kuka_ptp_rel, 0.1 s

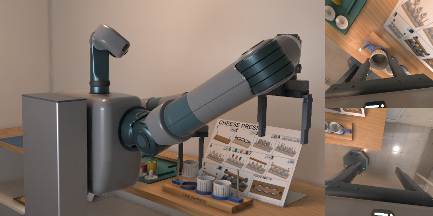R joints 17 118 4 120 -55 94 -152, 352 -482 330, 0 0 -100, 0 -100 0, 128. L joints 84 19 -77 112 -92 103 -38, 508 16 116, 0 1 -100, 76 -65 0, 64. Torso joints 705. Base. Camera -814 -1181 592, 69 71 -14, 72 -70 1

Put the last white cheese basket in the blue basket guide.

L: PTP_REL {A1 -0.18, A2 0.08, A3 -0.10, A4 -0.02, A5 -0.22, A6 -0.10, A7 -0.12}
L: GRIP(54.5)
